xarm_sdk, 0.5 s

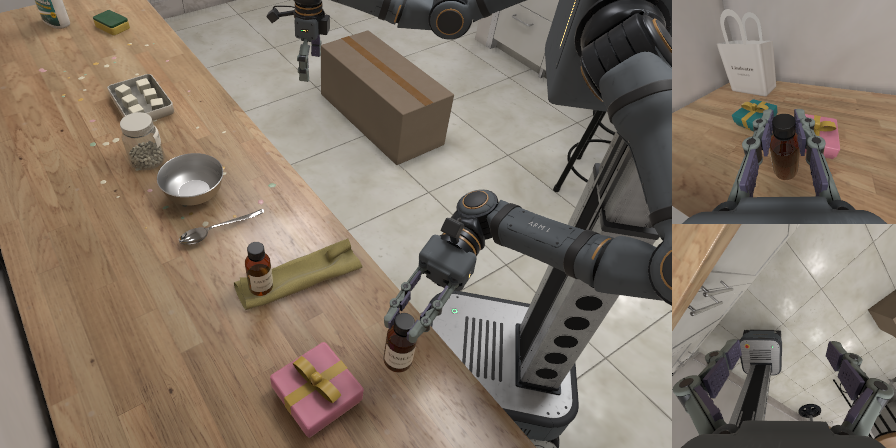R 641 -215 1015, 0 0 -100, 0 -100 0, 106. L 312 509 1076, 40 90 -18, 91 -41 -1, 28. Camera 323 967 1768, 14 -66 -73, -98 -22 1
right.set_servo_cartesian([641.0, -215.4, 1015.0, 179.9, 0.1, 0.0])
right.set_gripper_position(850)
left.set_servo_cartesian([311.9, 509.1, 1075.5, -178.0, -79.8, 63.7])
left.set_gripper_position(221)

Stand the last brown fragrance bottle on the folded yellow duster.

right.set_servo_cartesian([640.6, -215.6, 1015.1, 180.0, 0.1, 0.0])
left.set_servo_cartesian([401.4, 437.3, 1079.7, -179.3, -79.9, 43.3])
left.set_gripper_position(140)
